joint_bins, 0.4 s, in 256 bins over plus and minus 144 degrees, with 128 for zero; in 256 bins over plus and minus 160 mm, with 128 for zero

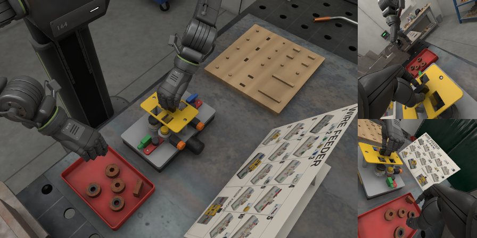R joints 119 66 -120 113 87 -47 21, 517 -241 162, 0 1 -100, 88 48 0, 24, tips 13 14 105, 13 64 105, 5 37 62, -8 34 56, -18 33 50. L joints 95 29 -98 88 115 -50 -35, 529 -8 136, 1 -4 -100, -8 100 -5, 3, tips 13 -27 104, 13 -49 106, 6 -38 53, -8 -35 48, -18 -34 44. Torso joints 704. Base. Camera 905 -339 778, -41 40 -82, 70 71 0

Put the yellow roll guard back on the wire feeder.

128 128 128 128 128 128 128 75 128 128 128 128 128 128 128 128 128 128 128 128 128 128 128 128 128 128 128 128 128 128 0 128 128 128 128 128 128 128 128 128 128 128 128 128 128 128 128 128 128 128
